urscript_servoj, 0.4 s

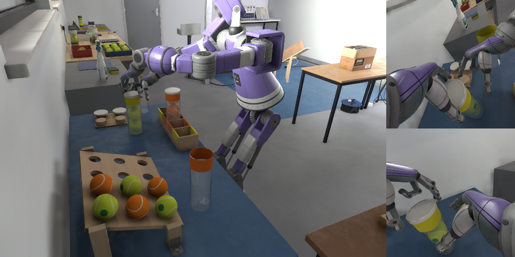R joints 70 54 -64 116 18 -51 122, 567 -124 164, 38 66 -65, 86 -52 -1, 92, tips 15 -8 124, 23 97 127, 7 101 126, -10 40 66. L joints 110 16 -87 71 86 -54 0, 600 -66 213, 0 0 -100, -57 82 0, 92, tips 15 7 124, 24 -100 125, 6 -100 125, -10 -40 66. Torso joints 454. Base. Camera 815 1191 668, -35 -81 -46, -92 39 0
servoj([1.2281, 0.9468, -1.1224, 2.0250, 0.3087, -0.8903, 2.1288]) # right
rq_move(10) # right
set_thumb([0.015, -0.008, 0.124]) # right
set_index([0.023, 0.097, 0.127]) # right
set_middle([0.007, 0.101, 0.126]) # right
set_ring([-0.010, 0.040, 0.066]) # right
servoj([1.9222, 0.2740, -1.5184, 1.2436, 1.5065, -0.9419, 0.0015]) # left
rq_move(10) # left
set_thumb([0.015, 0.007, 0.124]) # left
set_index([0.024, -0.100, 0.125]) # left
set_middle([0.006, -0.100, 0.125]) # left
set_ring([-0.010, -0.040, 0.066]) # left
set_torso([0.454])
set_base([0.000, 0.000, 0.0000])

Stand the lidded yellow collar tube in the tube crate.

servoj([1.2301, 0.9538, -1.1201, 2.0313, 0.3177, -0.8898, 2.1257]) # right
rq_move(9) # right
set_index([0.024, 0.102, 0.126]) # right
rq_move(54) # left
set_thumb([0.015, -0.003, 0.124]) # left
set_index([0.024, -0.090, 0.125]) # left
set_middle([0.006, -0.090, 0.125]) # left
